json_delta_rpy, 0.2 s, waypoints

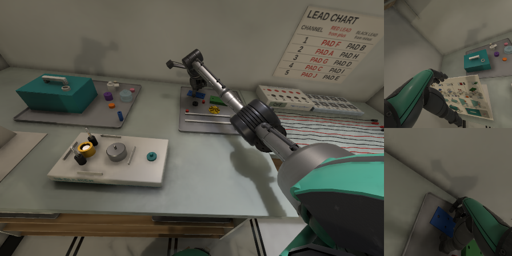R 712 -429 832, -10 -11 -99, 72 -70 0, 38, tips 15 10 113, 15 83 114, 6 44 74, -10 40 66, -22 39 59. L 590 287 1179, -1 0 -100, -100 -1 1, 96, tips 15 12 123, 21 -106 124, 4 -106 125, -13 -107 122, -28 -104 102. Base. Head -31 33. Camera 172 -45 1217, 58 -43 -69, -50 -86 11

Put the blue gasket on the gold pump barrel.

{"right": {"position": {"x": 0.4, "y": -0.4, "z": -4.4}, "thumb": {"thumb_x": -0.8, "thumb_y": 0.0, "thumb_z": -0.2}, "index": {"index_x": -0.3, "index_y": 0.4, "index_z": -0.4}, "middle": {"middle_x": 0.0, "middle_y": 0.1, "middle_z": 0.4}, "ring": {"ring_x": 0.0, "ring_y": 0.0, "ring_z": 0.1}, "little": {"little_x": 0.1, "little_y": 0.1, "little_z": 0.0}}, "left": {"position": {"x": -0.2, "y": -0.1, "z": 0.2}}, "base": {"forward": 0.0, "left": -0.1, "turn_left": 0.0}}
